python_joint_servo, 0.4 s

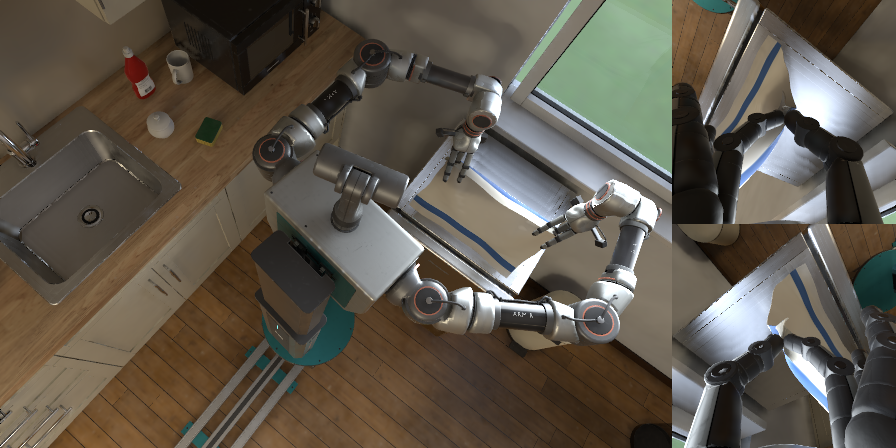R joints 102 57 -96 75 -84 96 40, 593 -427 300, -1 1 -100, -92 39 1, 0, tips 0 -9 145, 23 77 145, 0 7 146, -23 77 145. L joints 101 7 -94 72 -79 91 102, 546 -37 299, -1 0 -100, 80 60 0, 0, tips 0 9 145, 23 -87 142, 0 -7 146, -23 -78 145. Torso joints 784. Base. Camera -297 -183 1454, 33 19 -93, 70 -71 10
right.servo_j([1.785, 1.001, -1.680, 1.304, -1.469, 1.681, 0.698])
right.gripper.move(0.000)
right.move_thumb(0.000, -0.009, 0.145)
right.move_index(0.023, 0.077, 0.145)
right.move_middle(0.000, 0.007, 0.146)
right.move_ring(-0.023, 0.077, 0.145)
left.servo_j([1.758, 0.124, -1.632, 1.257, -1.377, 1.593, 1.773])
left.gripper.move(0.000)
left.move_thumb(0.000, 0.009, 0.145)
left.move_index(0.023, -0.087, 0.142)
left.move_middle(0.000, -0.007, 0.146)
left.move_ring(-0.023, -0.078, 0.145)
torso.move(0.784)
base.move(0.000, 0.000, 0.000)

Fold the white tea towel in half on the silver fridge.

right.servo_j([1.672, 0.836, -1.685, 1.034, -1.489, 1.573, 0.590])
right.move_thumb(0.000, 0.021, 0.125)
right.move_index(0.023, 0.078, 0.145)
right.move_middle(0.000, -0.037, 0.112)
right.move_ring(-0.023, 0.078, 0.145)
left.servo_j([1.670, 0.074, -1.679, 1.021, -1.435, 1.532, 1.582])
left.move_thumb(0.000, -0.022, 0.125)
left.move_index(0.023, -0.089, 0.139)
left.move_middle(0.000, 0.036, 0.113)
